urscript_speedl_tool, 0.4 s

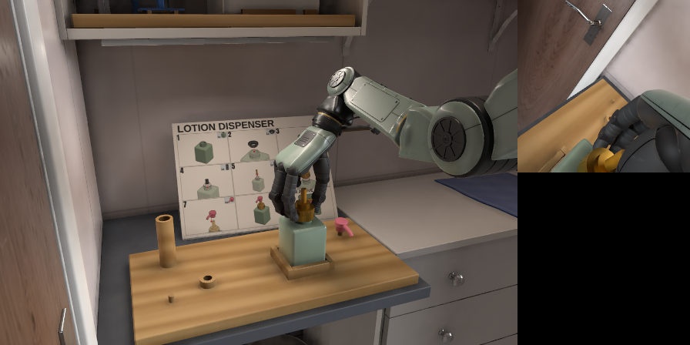R 87 346 749, 0 100 0, -86 0 -51, 40, tips 19 26 149, 31 85 150, 8 85 150, -13 48 76. Base. Camera 497, 0 34 94, 100 1 0

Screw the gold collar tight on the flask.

speedl(in_tool([0.002, 0.000, 0.002, 0.01, 0.01, 1.28]), a=5)
rq_move(200)
set_thumb([0.000, 0.000, 0.000])
set_index([0.000, 0.000, 0.000])
set_middle([0.000, 0.000, 0.000])
set_ring([0.000, 0.003, -0.006])
set_base([0.000, 0.000, 0.000])
